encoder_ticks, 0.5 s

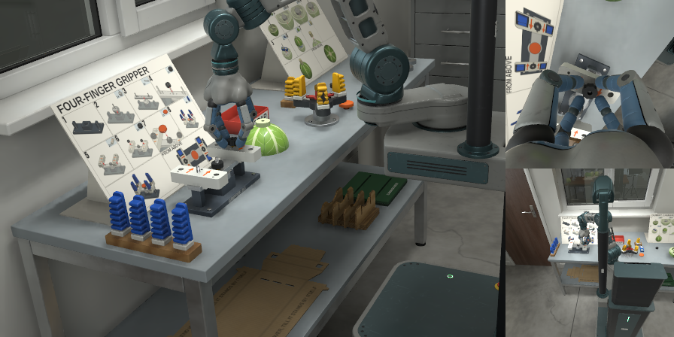R joints -39 -4 14 104 0 62 -115, 457 355 111, 0 0 -100, -92 38 0, 35, tips 0 -27 157, 26 0 157, 0 27 157, -26 0 157. Torso joints 459. Base. Camera -386 1677 706, 47 -79 -40, -87 -48 -9
1600,2007,2206,3236,2050,2750,741,35,0,-27,157,26,0,157,0,27,157,-26,0,157,459,0,0,2048

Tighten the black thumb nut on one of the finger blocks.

1650,1937,2207,3235,2045,2746,300,27,0,-23,157,22,0,157,0,23,157,-22,0,157,460,0,0,2048
